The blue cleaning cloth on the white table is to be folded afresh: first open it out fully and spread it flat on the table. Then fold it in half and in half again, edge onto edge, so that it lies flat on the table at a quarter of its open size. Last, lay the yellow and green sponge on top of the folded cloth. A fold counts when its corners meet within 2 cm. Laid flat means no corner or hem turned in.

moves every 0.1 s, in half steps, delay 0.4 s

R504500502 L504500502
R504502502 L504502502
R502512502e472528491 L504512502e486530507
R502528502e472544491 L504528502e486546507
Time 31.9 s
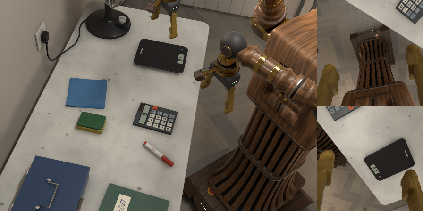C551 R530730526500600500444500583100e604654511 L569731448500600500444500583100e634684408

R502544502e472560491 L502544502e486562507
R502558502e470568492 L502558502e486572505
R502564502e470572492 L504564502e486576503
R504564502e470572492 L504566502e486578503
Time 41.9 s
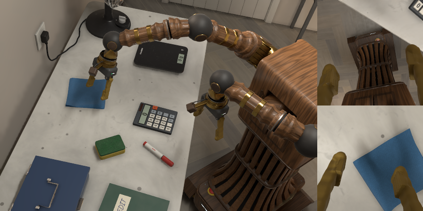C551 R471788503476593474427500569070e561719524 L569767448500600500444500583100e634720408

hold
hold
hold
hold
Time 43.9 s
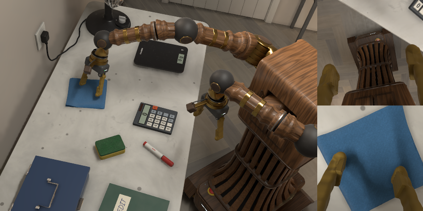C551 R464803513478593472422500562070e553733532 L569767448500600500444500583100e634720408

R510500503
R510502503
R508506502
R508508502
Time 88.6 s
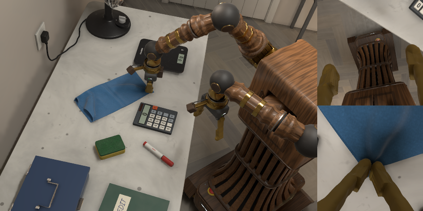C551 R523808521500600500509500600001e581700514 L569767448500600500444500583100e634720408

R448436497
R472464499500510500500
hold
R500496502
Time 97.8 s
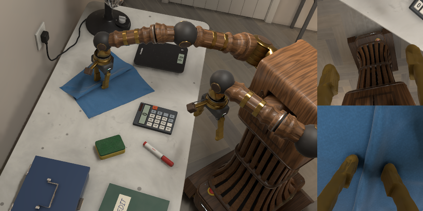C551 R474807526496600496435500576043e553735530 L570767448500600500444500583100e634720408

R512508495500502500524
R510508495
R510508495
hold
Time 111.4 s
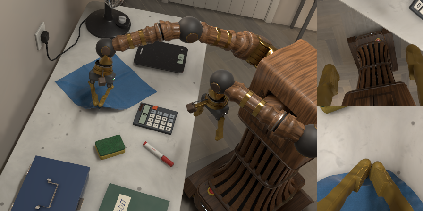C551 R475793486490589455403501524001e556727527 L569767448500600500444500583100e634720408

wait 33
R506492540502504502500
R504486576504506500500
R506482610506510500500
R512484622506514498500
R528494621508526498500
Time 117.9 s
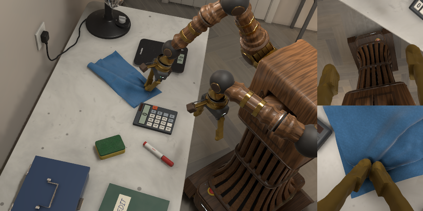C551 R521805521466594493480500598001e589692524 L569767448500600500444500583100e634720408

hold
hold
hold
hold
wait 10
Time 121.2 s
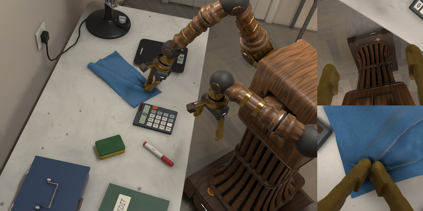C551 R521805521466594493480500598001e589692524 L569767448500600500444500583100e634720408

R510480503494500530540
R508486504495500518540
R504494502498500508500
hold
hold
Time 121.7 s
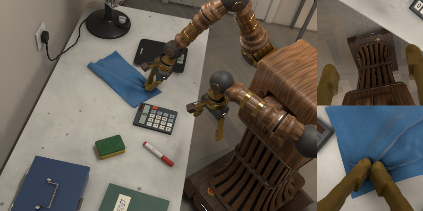C551 R522803521458590492480500598011e590689536 L569767448500600500444500583100e634720408

R504494502
R504472504502500494500
R504448508501502488500
R485432519501512484500
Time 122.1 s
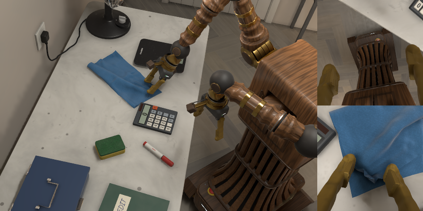C551 R522802521453588490480500598044e590689541 L569767448500600500444500583100e634720408

R464432532501526480495
R431448552501544478500
R407462565501558478494
R394476574499566478500e389610408
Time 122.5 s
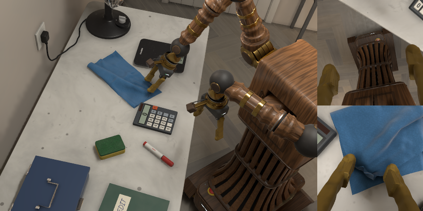C551 R522798521456589491481500598044e596687530 L569767448500600500444500583100e634720408

R388484578499570480494
R388496580497572484500
R388506580497574488494
R388520582496578492500
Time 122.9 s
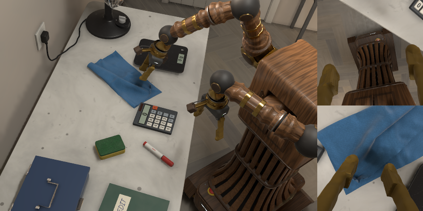C551 R511789529466594500505502600036e590696511 L569767448500600500444500583100e634720408

R390528582496578496493
R404530575496570498500
R421528566496560500500
R435524557496552500500
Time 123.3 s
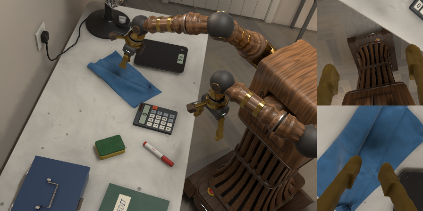C551 R492789542478597510544501590024e571713511 L569767448500600500444500583100e634720408

R456518542498538500500
hold
hold
hold
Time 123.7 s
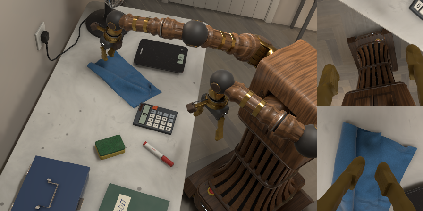C551 R476793553486598515575501566018e556730524 L569767448500600500444500583100e634720408

hold
hold
R508518502
R508538502500500500500
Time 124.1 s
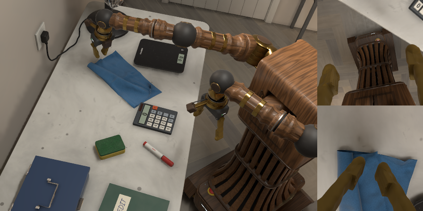C551 R471795557488598516583500556018e553736530 L569767448500600500444500583100e634720408

R508554502500500498500
R508558502
R508546502498500498500
R510534501
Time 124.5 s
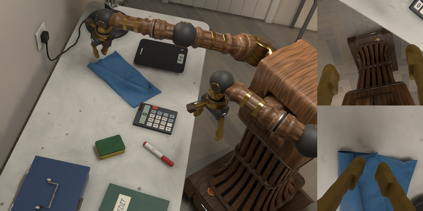C551 R471796557488598516583501556018e552736530 L569767448500600500444500583100e634720408

hold
hold
hold
R508500500
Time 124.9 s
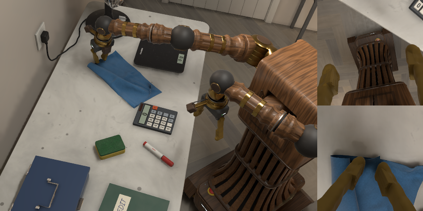C551 R470805557490598516583500556018e551741530 L569767448500600500444500583100e634720408

hold
hold
hold
R510502501500500500491
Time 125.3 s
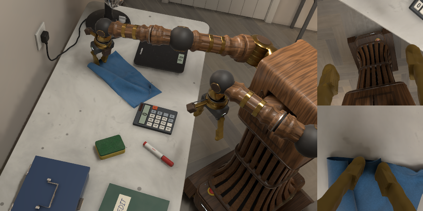C551 R471807557490598516583500556018e551741530 L569767448500600500444500583100e634720408

R510502501500500500491
R508502502500500500491
hold
hold
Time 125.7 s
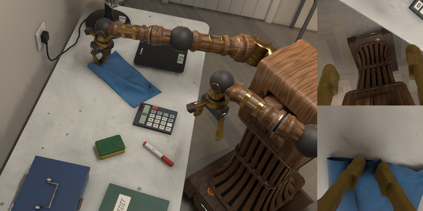C551 R470807557490598516583500556018e551741530 L569767448500600500444500583100e634720408

hold
R510500499500500500495
hold
hold
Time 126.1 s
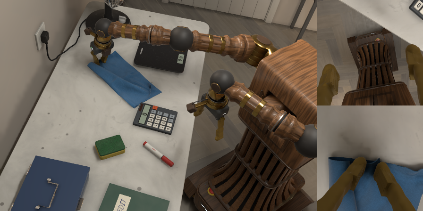C551 R470807557490598516583499556007e551742531 L569767448500600500444500583100e634720408

hold
hold
hold
hold
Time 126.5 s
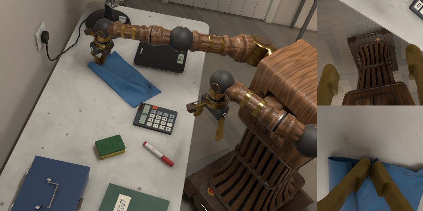C551 R470807557490598516583499556002e551742531 L569767448500600500444500583100e634720408

hold
hold
hold
hold
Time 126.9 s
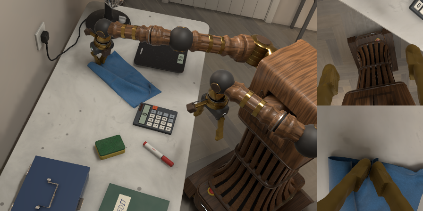C551 R470807557490598516583499556002e551742531 L569767448500600500444500583100e634720408

hold
hold
R512488501
R516478503
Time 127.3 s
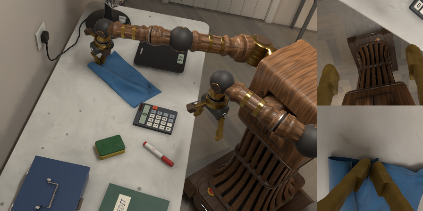C551 R470807557490598516583499556002e551742531 L569767448500600500444500583100e634720408

R522464509500504502500
R531456512500508502500
R535456518500512502500e501490488
R535462518500512500500
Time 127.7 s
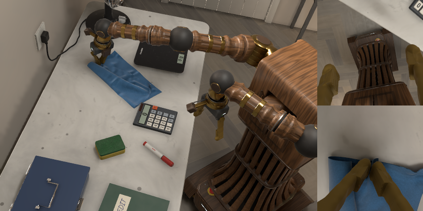C551 R471807557490598516583499556001e551741530 L569767448500600500444500583100e634720408

R527476517
hold
hold
hold
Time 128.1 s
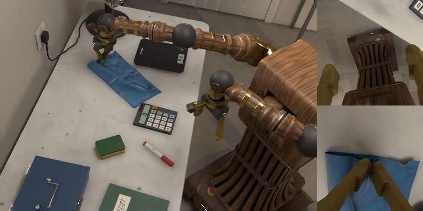C551 R474800559490598516585500552001e553734527 L569767448500600500444500583100e634720408

hold
hold
hold
hold
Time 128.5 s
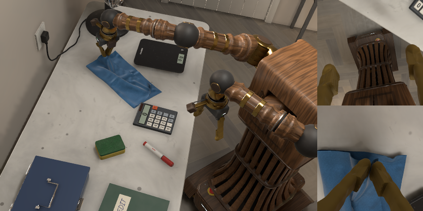C551 R476798561491598517587500550001e554733527 L569767448500600500444500583100e634720408

hold
hold
hold
hold
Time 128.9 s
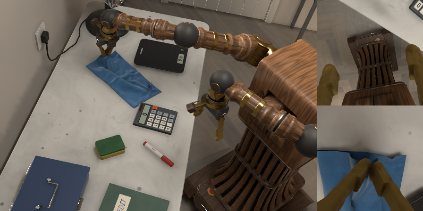C551 R476798561491598517587500550001e554733527 L569767448500600500444500583100e634720408

hold
hold
hold
hold
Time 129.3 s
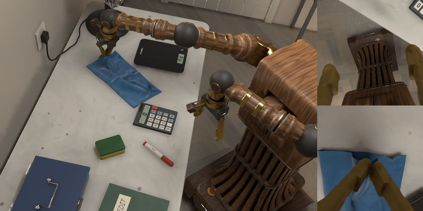C551 R476798561491598517587500550001e554733527 L569767448500600500444500583100e634720408

hold
hold
R516488509498506500500
R527482519496512498500
R535486528496518498500
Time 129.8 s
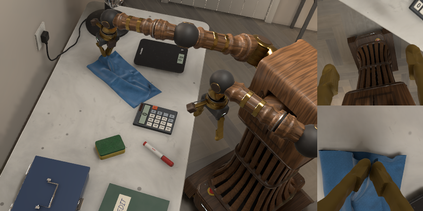C551 R476798561491598517587500550001e554733527 L569767448500600500444500583100e634720408

R538500534498522498500
R534520532500520500500
R528534529500516500500
R521540521500512500500
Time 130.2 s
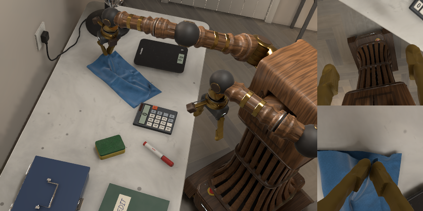C551 R479796563492598515589500545001e555731527 L569767448500600500444500583100e634720408

R515540515500508500500
R510534509500506500500
R508524504
R506514502
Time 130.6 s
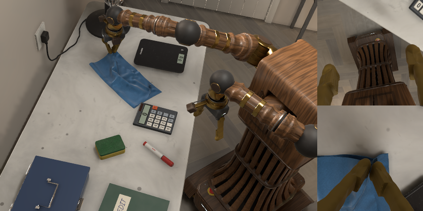C551 R483802568494599516593500536001e555731527 L569767448500600500444500583100e634720408

hold
hold
hold
hold
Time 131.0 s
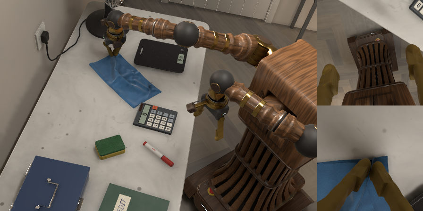C551 R484806568495599516594500534001e554732527 L569767448500600500444500583100e634720408

hold
hold
hold
hold
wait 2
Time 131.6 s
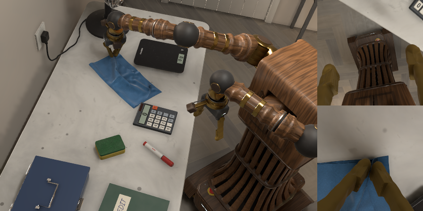C551 R484806568495599516594500534001e554733527 L569767448500600500444500583100e634720408

hold
hold
hold
hold
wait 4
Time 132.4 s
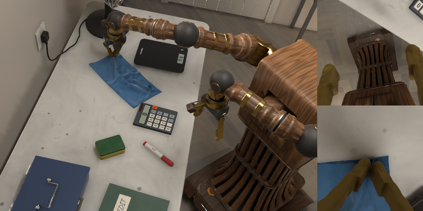C551 R484806568495599516594500534001e554733527 L569767448500600500444500583100e634720408

hold
hold
hold
hold
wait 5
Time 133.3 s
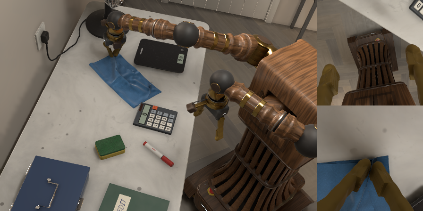C551 R484806568495599516594500534001e554733527 L569767448500600500444500583100e634720408

hold
hold
hold
hold
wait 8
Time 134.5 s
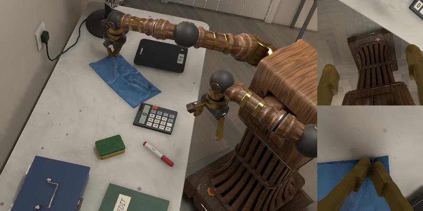C551 R484806568495599516594500534001e554733527 L569767448500600500444500583100e634720408

R500498508
R497498514
R497498514
hold
R502498504
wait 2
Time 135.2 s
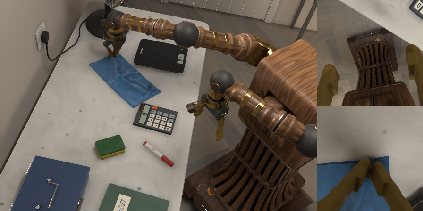C551 R483806570495599516594500534001e553733529 L569767448500600500444500583100e634720408

hold
hold
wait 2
R504498500500500500528
hold
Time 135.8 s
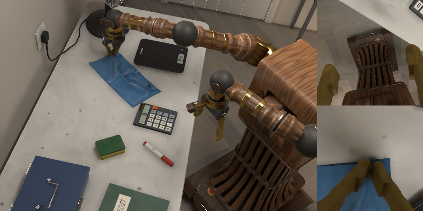C551 R483806570495599516594500534002e553734529 L569767448500600500444500583100e634720408

hold
hold
R506496500
R506478496498492500500
R509456488498482500500
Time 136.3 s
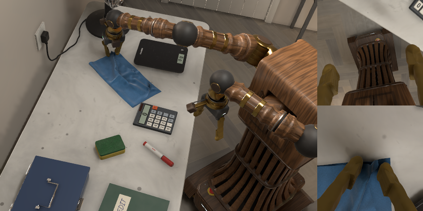C551 R482806570495599516594499534030e553734529 L569767448500600500444500583100e634720408

R517442473496464498500
R528442459496446496503e519468473
R539452442496426494500
R549462431496412492500
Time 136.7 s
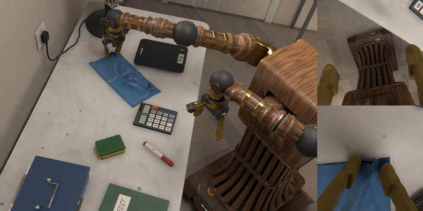C551 R483802569494599515592500539030e554732529 L569767448500600500444500583100e634720408

R556468423496404492500
R560472421496400492500
R562474421496398492500
R562476421495398490500e537462480
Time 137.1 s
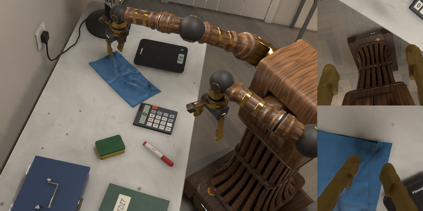C551 R488795561492599511574499568033e560721524 L569767448500600500444500583100e634720408

R562480427495398490500e533468482
R563486433498398492500
R563492441498398494500
R563498447500398494500
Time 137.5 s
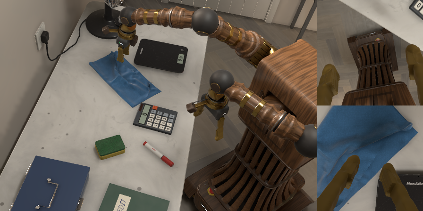C551 R497791548492600504526498597033e569709520 L569767448500600500444500583100e634720408

R564502451502398494500
R564504453504398496500
R564506455504398496500e520484499
R566506457502398496500e518486501
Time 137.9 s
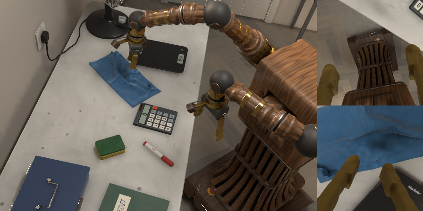C551 R508790537496600499462499593033e577701520 L569767448500600500444500583100e634720408

R566508457502398496500
R564506459502402496500
R547504470502426498500
hold
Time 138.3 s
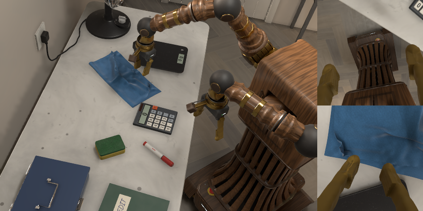C551 R517791530498600499422499563033e584695522 L569767448500600500444500583100e634720408

hold
hold
hold
hold
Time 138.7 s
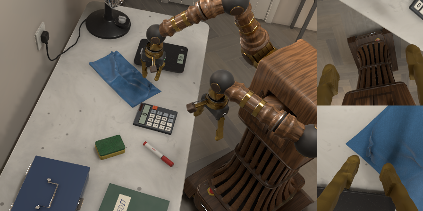C551 R524792525500600500403500523033e589691525 L569767448500600500444500583100e634720408

R504512504500478500497
R504526506500458500494
R504536508500440500500
R503540510500438500500
R502540508500450500500
